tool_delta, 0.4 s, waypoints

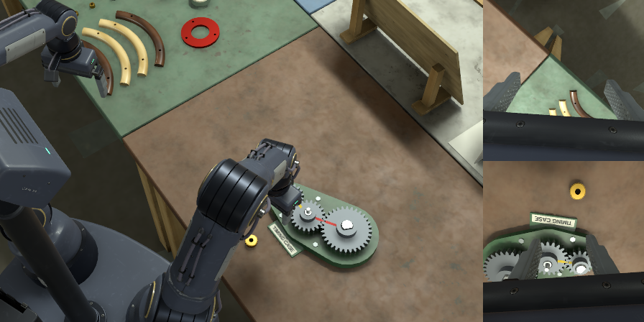R 22 1437 746, 0 100 0, -74 0 67, 56. L -419 1319 1014, 0 100 0, -96 0 29, 108. Camera 1569, -3 85 52, 100 4 0

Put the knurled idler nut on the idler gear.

R550530566499501452499 L500500500
